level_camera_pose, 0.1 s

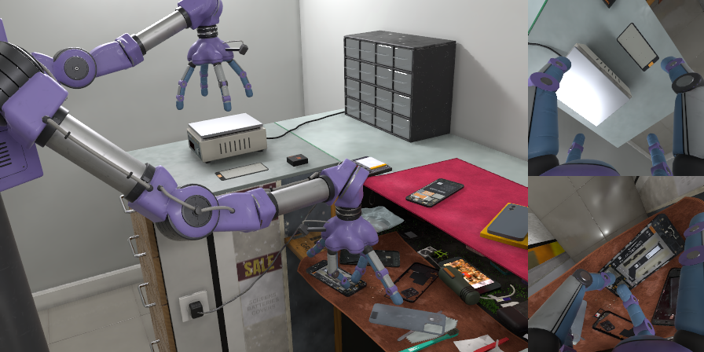R 158 738 1053, 1 100 0, 79 -1 61, 12, tips 0 -15 178, 143 0 160, 0 16 178, -146 0 158. L -176 362 1493, 0 100 0, 40 0 -92, 195, tips 0 110 179, 110 0 179, 0 -110 179, -110 0 179. Camera 763, -3 39 92, 100 8 0
R540684513501600500579499561012t500500500i500500500m500500500r500500500 L456590623500600500540500408195t500500500i500500500m500500500r500500500

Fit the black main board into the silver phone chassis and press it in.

R539686513501600500579499561022t500495503i503500497m501505503
